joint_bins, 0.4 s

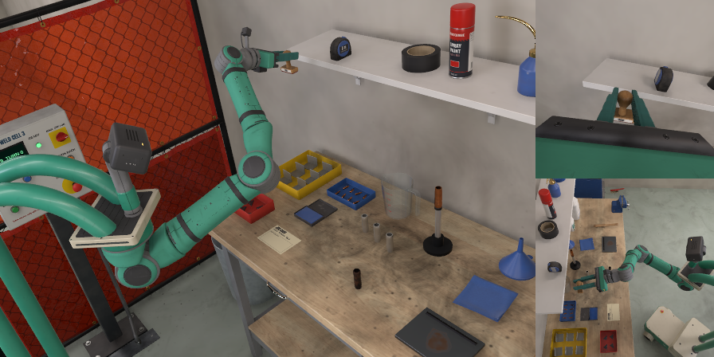R joints -19 110 -55 84 48 -80 -131, 500 659 662, 62 73 -28, 77 -64 0, 29. Camera 728 -1060 1280, -19 82 -54, 98 12 -16

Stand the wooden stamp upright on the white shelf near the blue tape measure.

81 143 130 38 119 150 85 1
